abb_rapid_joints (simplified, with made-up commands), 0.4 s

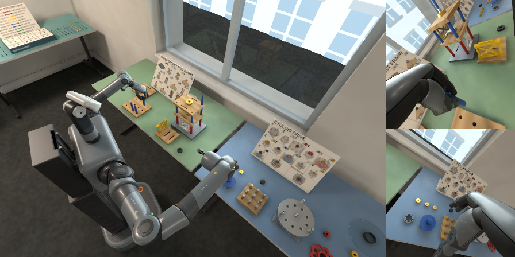R joints 69 109 -65 106 -83 54 -161, 539 -360 304, 0 0 -100, 100 0 0, 96, tips 17 -13 122, 29 106 123, 6 107 125, -18 107 121. L joints -18 55 32 118 80 -80 -24, 432 472 169, 0 0 -100, -88 48 0, 7, tips 17 -34 124, 24 -55 124, 6 -59 125, -13 -41 58. Torso joints 591. Base. Camera 140 -670 1207, 35 52 -78, 85 -52 3
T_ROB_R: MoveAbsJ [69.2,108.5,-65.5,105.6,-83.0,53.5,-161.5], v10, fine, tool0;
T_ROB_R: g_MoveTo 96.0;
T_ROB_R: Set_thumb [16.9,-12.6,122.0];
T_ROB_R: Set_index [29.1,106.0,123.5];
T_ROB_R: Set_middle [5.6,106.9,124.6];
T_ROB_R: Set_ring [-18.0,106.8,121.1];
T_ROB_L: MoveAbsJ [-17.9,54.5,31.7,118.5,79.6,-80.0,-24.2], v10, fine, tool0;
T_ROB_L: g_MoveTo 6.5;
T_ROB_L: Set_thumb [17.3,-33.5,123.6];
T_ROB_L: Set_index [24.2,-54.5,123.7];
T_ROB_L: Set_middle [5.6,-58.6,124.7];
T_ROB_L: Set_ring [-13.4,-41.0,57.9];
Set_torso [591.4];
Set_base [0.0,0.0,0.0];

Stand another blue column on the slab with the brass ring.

T_ROB_R: MoveAbsJ [69.1,108.5,-65.5,105.6,-82.9,53.4,-161.6], v10, fine, tool0;
T_ROB_L: MoveAbsJ [-16.9,55.6,32.3,119.0,80.5,-81.1,-22.6], v40, fine, tool0;
T_ROB_L: g_MoveTo 0.0;
T_ROB_L: Set_thumb [17.9,-42.3,120.6];
T_ROB_L: Set_index [24.1,-52.4,123.0];
T_ROB_L: Set_middle [5.6,-51.6,121.7];
T_ROB_L: Set_ring [-13.4,-42.6,56.5];
